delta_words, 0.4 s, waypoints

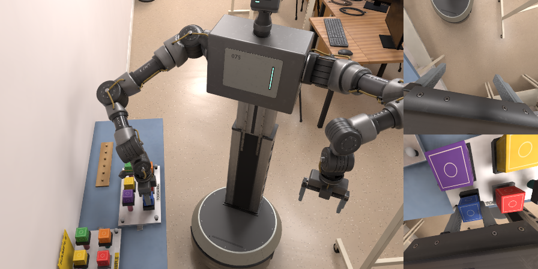R -201 1271 930, 7 100 -6, -10 7 99, 39. L 396 988 710, 0 100 0, 93 0 -38, 110. Base. Camera 1359, 1 70 72, 100 -2 0

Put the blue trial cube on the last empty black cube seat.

R left 4 down 8 away 2 tipaway 0 close 39 L right 0 B500500500
